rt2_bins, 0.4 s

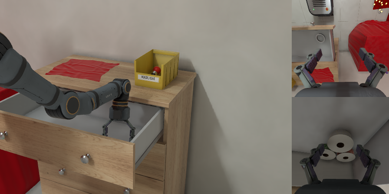R 522 -342 815, -29 -8 -95, 25 -97 0, 95. L 402 337 1184, 0 0 -100, 0 100 0, 106. Camera -483 -883 1512, 85 35 -40, 39 -92 2

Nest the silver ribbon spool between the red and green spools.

0 137 141 166 137 96 126 8 128 128 128 128 128 128 0
